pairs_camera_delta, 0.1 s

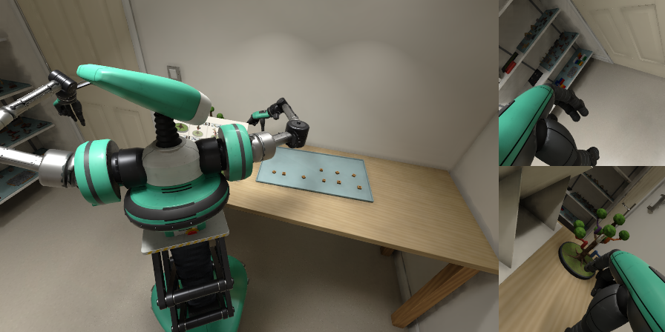R 24 -211 1353, -29 71 64, -94 -34 -4, 71, tips 15 -12 123, 15 103 125, 7 44 74, -10 40 66, -21 40 59. L -722 -195 997, -4 77 63, 75 44 -49, 45, tips 15 -16 124, 24 -76 125, 6 -77 125, -10 -40 66, -21 -39 59. Base. Camera 835, 3 -77 -63

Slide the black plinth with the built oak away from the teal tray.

done
